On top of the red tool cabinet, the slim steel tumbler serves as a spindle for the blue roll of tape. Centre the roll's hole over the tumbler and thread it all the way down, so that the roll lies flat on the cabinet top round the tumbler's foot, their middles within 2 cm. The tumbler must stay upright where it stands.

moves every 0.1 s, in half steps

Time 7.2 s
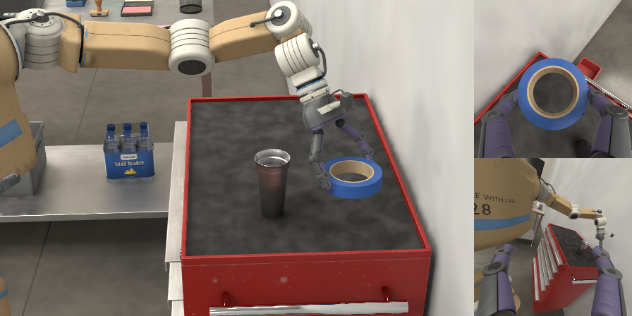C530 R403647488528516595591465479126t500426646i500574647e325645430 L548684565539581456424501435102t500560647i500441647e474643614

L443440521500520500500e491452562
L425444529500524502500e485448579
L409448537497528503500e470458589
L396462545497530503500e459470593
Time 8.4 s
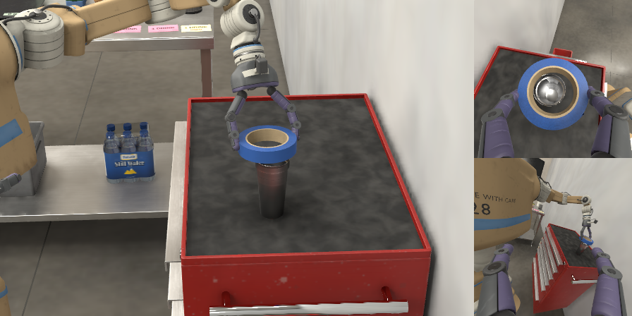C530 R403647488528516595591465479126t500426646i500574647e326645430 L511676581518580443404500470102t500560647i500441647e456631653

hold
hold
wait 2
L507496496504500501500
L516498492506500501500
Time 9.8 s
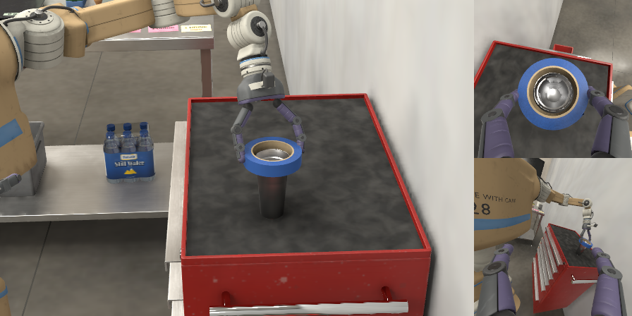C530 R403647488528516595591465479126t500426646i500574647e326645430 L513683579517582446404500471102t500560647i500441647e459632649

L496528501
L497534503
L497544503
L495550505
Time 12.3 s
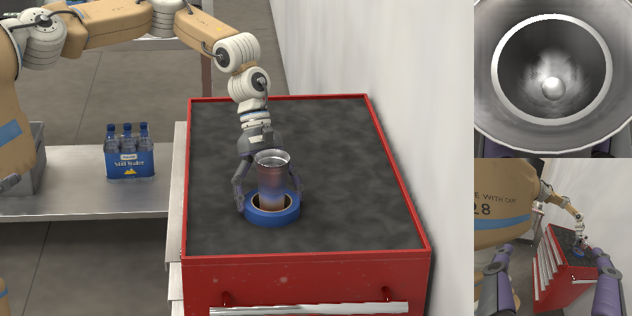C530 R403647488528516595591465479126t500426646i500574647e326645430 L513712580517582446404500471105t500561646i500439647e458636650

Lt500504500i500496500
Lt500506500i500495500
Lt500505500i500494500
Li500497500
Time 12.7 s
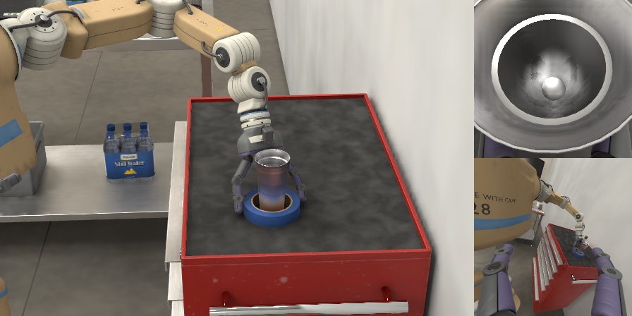C530 R403647488528516595591465479126t500426646i500574647e326645430 L513712580517582446404500470116t500567646i500434647e458636650

hold
L495492503t500499500
L493480511
L491464520
L487448530
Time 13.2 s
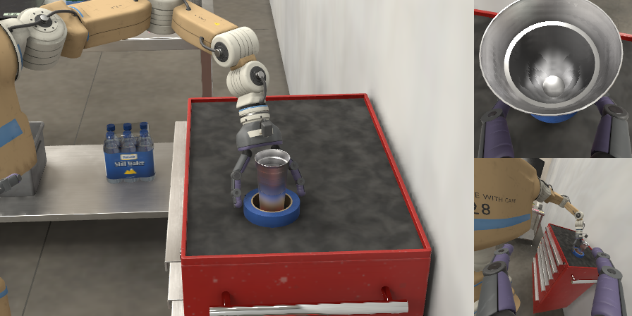C530 R403647488528516595591465479126t500426646i500574647e326645430 L513709582517582445404500470117t500567646i500433647e456634652

L484430539
L482416549
L480408555
L478406556e472484524
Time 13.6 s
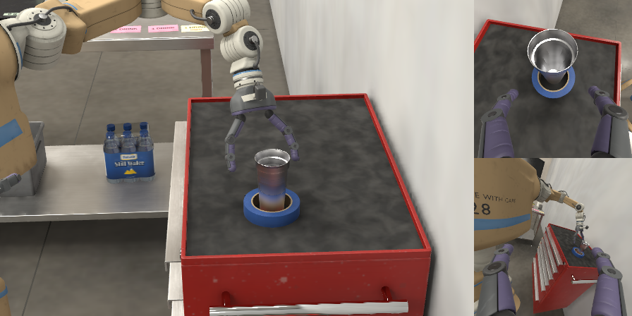C530 R403647488528516595591465479126t500426646i500574647e326645430 L510692593517582446405500470117t500567646i500433647e449628659

L479414551
L484432539
L489452526
L493478511
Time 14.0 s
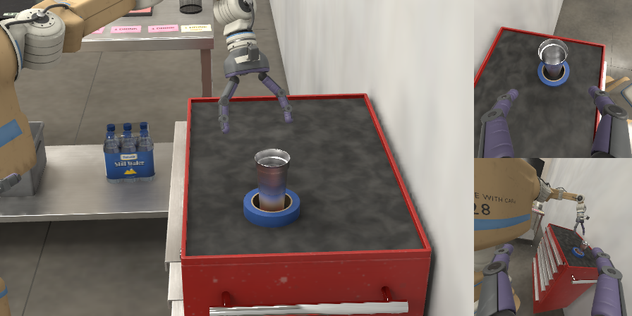C530 R403646488528516595591465479126t500426646i500574647e326645430 L507677602517582446405500470117t500567646i500433647e445626662

L496494501500502500500
L496498499
hold
hold
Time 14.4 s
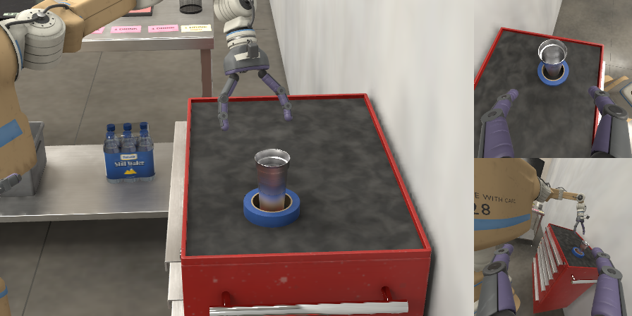C530 R403647488528516595591465479126t500426646i500574647e326645430 L507677602517582445404500471117t500567646i500433647e445626662

hold
hold
hold
hold
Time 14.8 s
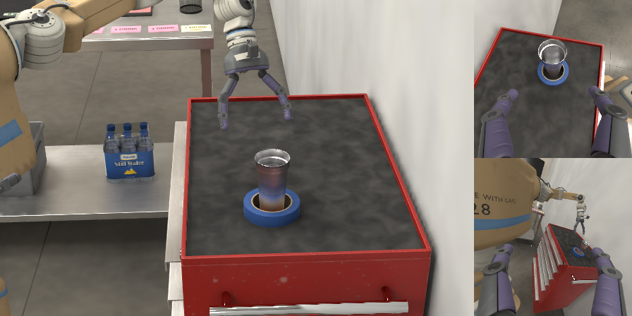C530 R403647488528516595591465479126t500426646i500574647e326645430 L507677602517582445404500471117t500567646i500433647e445626662

hold
hold
hold
hold
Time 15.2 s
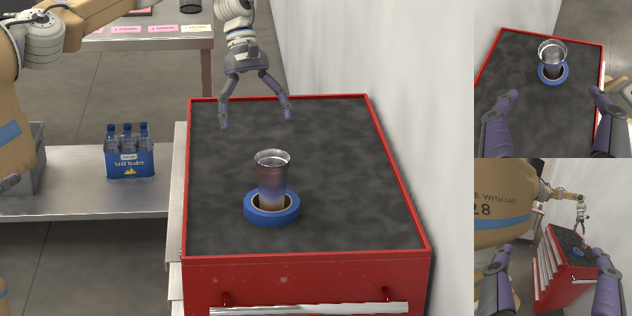C530 R403647488528516595591465479126t500426646i500574647e326645430 L507677602517582445404500471117t500567646i500433647e445626662

done
